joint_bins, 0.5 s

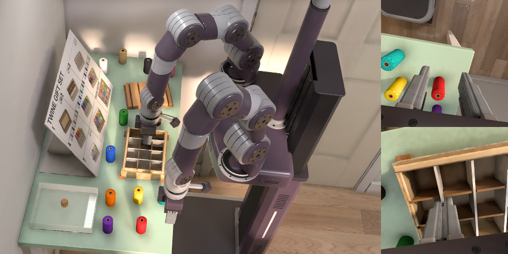R joints -32 33 32 104 -1 11 32, 343 -13 42, 1 0 -100, -2 100 0, 2. L joints 33 8 30 134 0 8 -33, 247 312 131, 0 0 -100, 0 100 0, 46. Torso joints 733. Base. Camera 335 1106 1522, -7 -63 -77, -99 -4 13

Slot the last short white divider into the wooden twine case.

129 130 129 127 136 125 120 48 128 128 128 128 128 128 128 124 128 128 128 128
